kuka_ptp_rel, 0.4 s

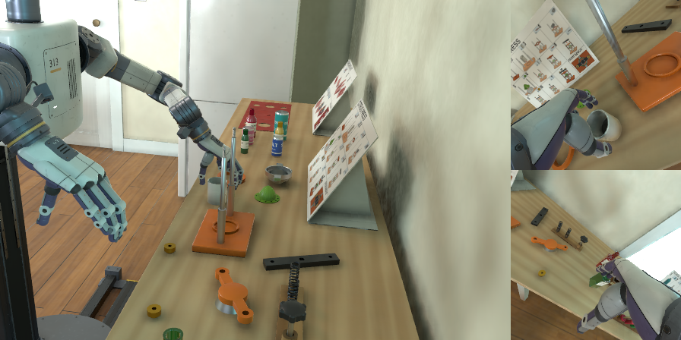R joints -12 60 50 123 72 -98 8, 384 -486 270, 0 0 -100, 100 0 0, 96, tips 15 -12 123, 21 106 124, 4 106 125, -13 107 122, -28 104 102. L joints 46 51 -67 124 26 -79 69, 484 175 61, 0 0 -100, -100 0 0, 80, tips 15 0 124, 24 -94 125, 6 -95 125, -10 -41 66, -21 -39 59. Torso joints 680. Base. Camera 686 -1105 636, -7 92 -38, 99 10 7

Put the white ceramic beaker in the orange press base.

L: PTP_REL {A1 -0.62, A2 -0.16, A3 -0.24, A4 -0.46, A5 -0.78, A6 0.57, A7 0.14}
L: GRIP(80.1)
